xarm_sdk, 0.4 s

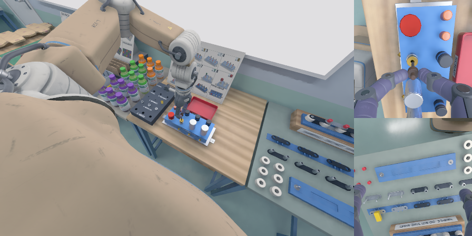R 452 -432 275, 0 0 -100, 0 100 0, 126, tips 0 -74 146, 0 74 147. L 343 284 90, 0 0 -100, 97 23 0, 12, tips 0 15 146, 0 -14 146. Base. Head 44 55. Camera 69 50 572, 41 40 -82, 70 -72 0
right.set_servo_cartesian([451.7, -432.4, 275.0, 180.0, -0.1, 180.0])
right.set_gripper_position(850)
right.move_thumb(0.0, -74.4, 146.1)
right.move_index(0.0, 73.6, 146.7)
left.set_servo_cartesian([343.3, 284.2, 89.8, 179.9, 0.0, 103.1])
left.set_gripper_position(80)
left.move_thumb(0.0, 14.6, 145.9)
left.move_index(0.0, -13.9, 146.3)
base.move(0.0, 0.0, 0.0)
head.move(44.1, 55.1)

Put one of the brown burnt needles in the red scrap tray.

right.set_servo_cartesian([451.9, -432.3, 275.0, 180.0, -0.1, 180.0])
left.set_servo_cartesian([358.3, 284.9, 102.2, 179.9, -0.1, 103.0])
left.set_gripper_position(0)
left.move_thumb(0.0, 9.6, 143.8)
left.move_index(0.0, -6.6, 143.5)
